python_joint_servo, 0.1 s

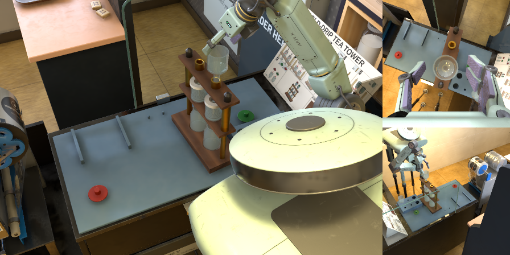R joints 80 114 -33 91 -66 112 21, 599 -157 445, 49 11 -86, 21 -98 0, 82. Torso joints 621. Base. Camera -127 382 1111, 57 -35 -74, -53 -85 0
arm.servo_j([1.398, 1.982, -0.581, 1.588, -1.158, 1.953, 0.367])
arm.gripper.move(0.082)
torso.move(0.621)
base.move(0.000, 0.000, 0.000)

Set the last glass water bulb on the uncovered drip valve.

arm.servo_j([1.390, 1.979, -0.573, 1.521, -1.206, 1.994, 0.327])
base.move(0.000, 0.000, -0.001)
